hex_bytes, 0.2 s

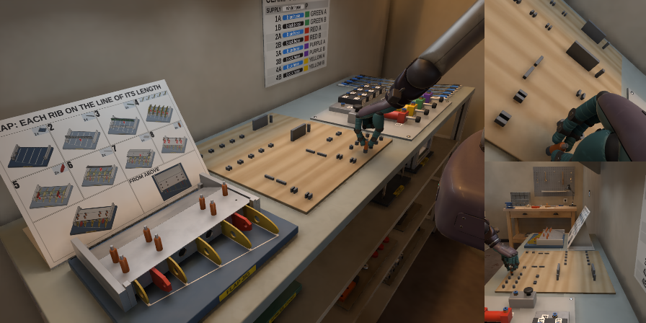R 343 398 860, 1 100 0, -73 1 68, 4, tips 15 36 124, 23 55 125, 7 54 125, -10 41 61, -21 40 55. Base. Camera 444, -3 46 89, 100 7 0

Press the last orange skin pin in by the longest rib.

7F98057C9800800800FFF80180F7F7800800800800800800800800800800800800800800800
